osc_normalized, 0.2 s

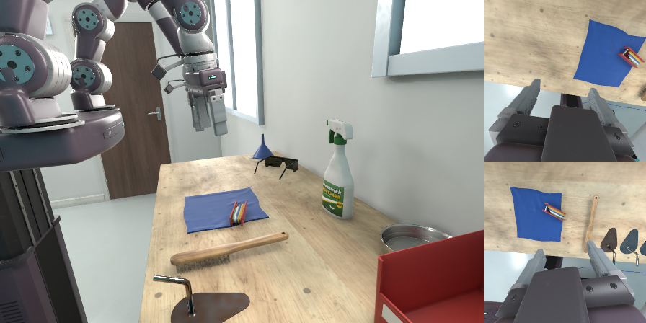R 384 -180 1190, 10 8 -99, 24 -97 -6, 83. L 381 159 1146, 0 0 -100, 0 -100 0, 94. Camera 303 -768 1274, 23 93 -28, 96 -26 -6

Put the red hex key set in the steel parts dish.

[0.034, -0.008, -0.056, 0.062, -0.093, 0.198, -0.70, 0.000, 0.005, 0.012, 0.000, 0.000, 0.000, -1.00]
